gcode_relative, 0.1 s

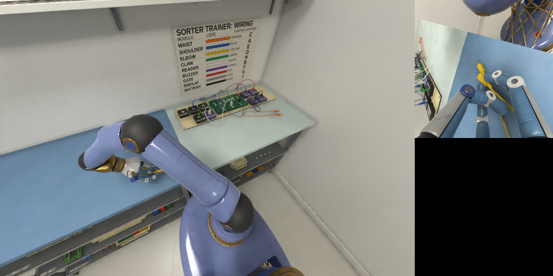R 386 204 43, -15 -70 -70, 14 68 -72, 18, tips 0 28 101, 12 2 144, -11 2 143. Base. Camera 9 118 654, 57 -28 -77, -44 -90 0

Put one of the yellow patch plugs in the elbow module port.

G91 G1 X9.7 Y-11.6 Z15.3 A2.3 B-0.6 C-1.5 S3.0
